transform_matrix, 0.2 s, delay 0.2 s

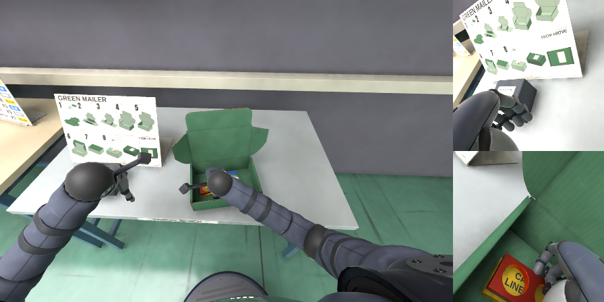R 481 -21 18, -1 0 -100, 100 3 -1, 28, tips 15 18 107, 16 76 108, 6 45 62, -10 43 56, -22 42 51. L 443 244 154, 1 -1 -100, -88 -48 0, 62, tips 15 -8 124, 21 -85 126, 4 -85 125, -13 -86 122, -28 -88 109. Base. Head -10 48. Camera 128 -13 626, 66 -12 -74, -17 -98 0
right matrix: -0.033 0.999 -0.005 0.481 0.999 0.033 0.003 -0.021 0.003 -0.005 -1.000 0.018; gripper: 0.028; thumb: 0.015 0.018 0.107; index: 0.016 0.076 0.108; middle: 0.006 0.045 0.062; ring: -0.010 0.043 0.056; little: -0.022 0.042 0.051
left matrix: 0.476 -0.879 0.007 0.443 -0.879 -0.476 -0.005 0.244 0.008 -0.004 -1.000 0.154; gripper: 0.062; thumb: 0.015 -0.008 0.124; index: 0.021 -0.085 0.126; middle: 0.004 -0.085 0.125; ring: -0.013 -0.086 0.122; little: -0.028 -0.088 0.109
base: 0.000 0.000 0.000
head: -0.174 0.839

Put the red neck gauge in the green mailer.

right matrix: -0.033 0.999 -0.005 0.481 0.999 0.033 0.003 -0.022 0.003 -0.005 -1.000 0.009; gripper: 0.012; thumb: 0.016 0.025 0.106; index: 0.017 0.069 0.106; middle: 0.006 0.045 0.063; little: -0.021 0.042 0.051
left middle: 0.004 -0.086 0.125; little: -0.028 -0.087 0.109
head: -0.173 0.838
